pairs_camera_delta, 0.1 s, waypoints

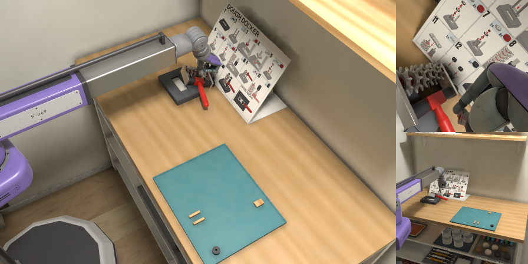R 21 -228 1555, -21 70 68, 72 -36 59, 0, tips 9 45 118, 19 45 117, 6 36 80, -8 31 78, -18 32 71. Base. Camera 1172, 0 -63 -78

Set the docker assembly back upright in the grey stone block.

position x=-2 y=+6 z=-3 rotation rx=-3.2 ry=+4.7 rz=+11.4 thumb thumb_x=+5 thumb_y=-10 thumb_z=+4 index index_x=-2 index_y=+14 index_z=+4 middle middle_x=+0 middle_y=+1 middle_z=+3 little little_x=+0 little_y=+0 little_z=+0
